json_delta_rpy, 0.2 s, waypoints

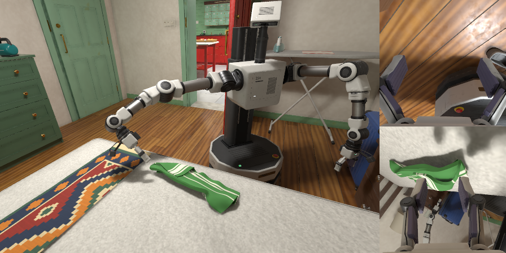R 339 -784 596, 45 53 -72, -86 5 -51, 45. L 563 248 407, 0 0 -100, 0 -100 0, 96. Camera 1101 -828 1122, -85 29 -45, 33 94 -3

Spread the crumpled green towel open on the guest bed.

{"right": {"position": {"x": 3.0, "y": 9.3, "z": 30.0}, "rotation": {"roll": -3.6, "pitch": 16.4, "yaw": 3.3}}, "left": {"position": {"x": -0.4, "y": 0.2, "z": 0.3}, "rotation": {"roll": -0.1, "pitch": -0.1, "yaw": 0.0}}}
